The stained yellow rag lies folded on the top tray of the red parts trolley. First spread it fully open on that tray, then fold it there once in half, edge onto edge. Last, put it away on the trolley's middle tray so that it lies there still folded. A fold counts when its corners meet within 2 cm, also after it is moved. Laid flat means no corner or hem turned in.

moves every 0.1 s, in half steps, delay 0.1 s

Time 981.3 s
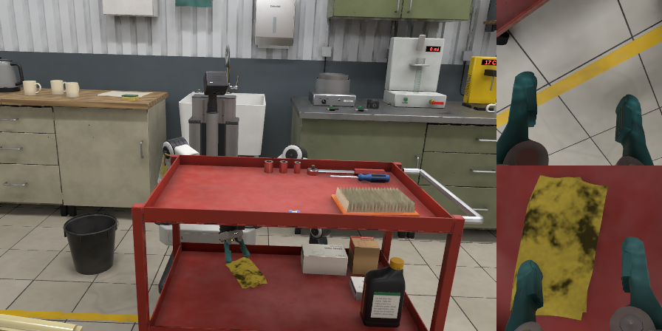C517 R498679564531585457435487426072e434604639 L574730624493599493430500572072e551613662

R481494521496476504500
hold
hold
hold
hold
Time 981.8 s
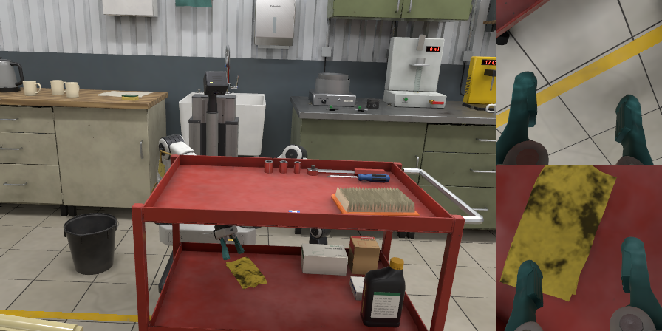C517 R495678567535585460446483418072e429602642 L574730624493599493430500572072e551613662

hold
R500500497505514494500
R503500494512528487500
R505500491515536484500
R507500490513536482500
R505498488513536482500
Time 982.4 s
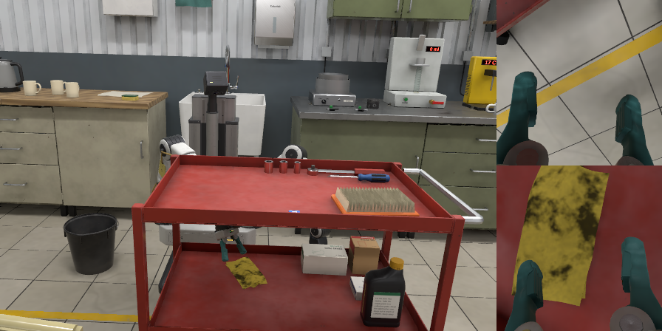C517 R495679566534585460431494428072e430603641 L574730624493599493430500572072e551613662

R505500488513534482500
R505500488515534484500
R505500488515534484500
R505498488513536482500
R506498487513536482500
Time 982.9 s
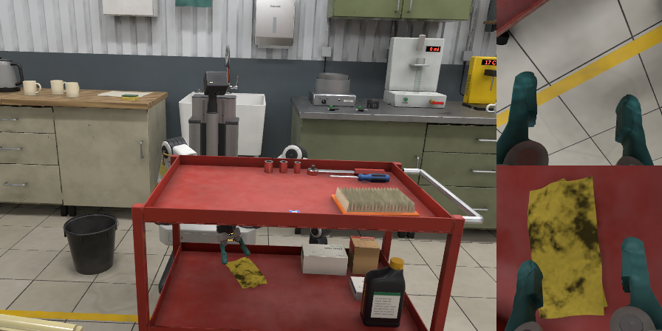C517 R497679563535585460413513452072e433604639 L574730624493599493430500572072e551613662

R506500487515536484500
R506500487515534484500
R506500487513534482500
R506498487513536482500
R506498487513536482500
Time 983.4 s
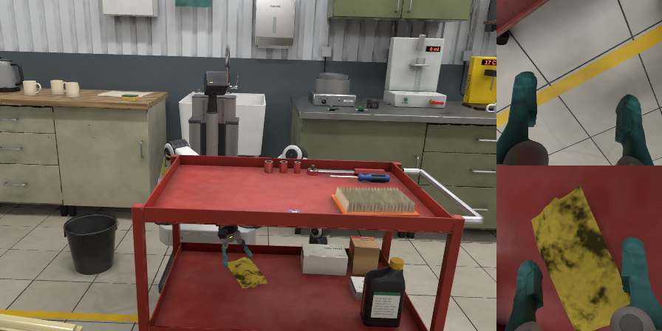C517 R499680559535585460406531483072e435606637 L574730624493599493430500572072e551613662

R506498487513536482500
R506500487515534484500
R508498485515534484500
R508498485515534484500
R508498485513536482500
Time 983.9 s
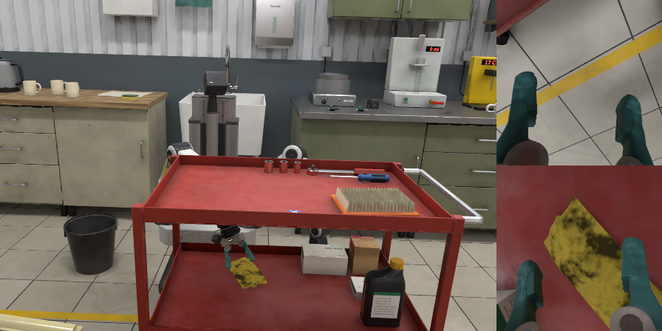C517 R501680556535585461412544517072e438608635 L574730624493599493430500572072e551613662

R506498487513536482500
R506498487513536482500
R508496485513534482500
R506498484513534485500
R508498485515534484500
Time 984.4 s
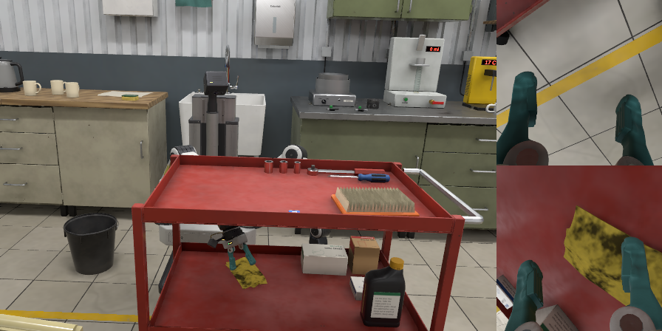C517 R503680552535585460429552547072e441610633 L574730624493599493430500572072e551613662

R506498484513536482500
R508498485513536482500
R508498485513536482500
R508498485515534484500
R506498484515534484500
